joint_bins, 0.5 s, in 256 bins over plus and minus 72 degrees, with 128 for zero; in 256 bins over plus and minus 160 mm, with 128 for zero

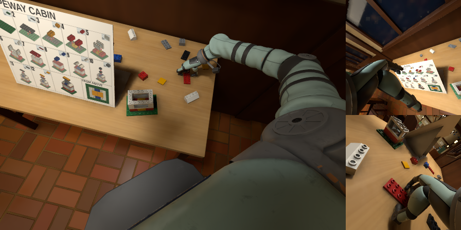R joints 40 69 -47 74 130 -55 -56, 513 -385 698, 0 0 -100, 50 87 0, 27, tips 13 12 90, 13 66 91, 6 37 62. L joints 149 49 -94 100 130 -94 109, 468 3 1179, 0 0 -100, -100 0 0, 81, tips 13 10 103, 18 -89 104, 3 -90 105. Torso joints 183. Base. Head -30 55. Camera 156 -38 1277, 32 -29 -90, -49 -87 10

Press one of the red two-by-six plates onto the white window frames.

128 128 128 128 128 128 128 54 129 133 128 129 121 128 128 128 128 128 128 128 128 128 128 128 255 128 128 128 128 128 128 128 128 128 128 128 128 128 128 128
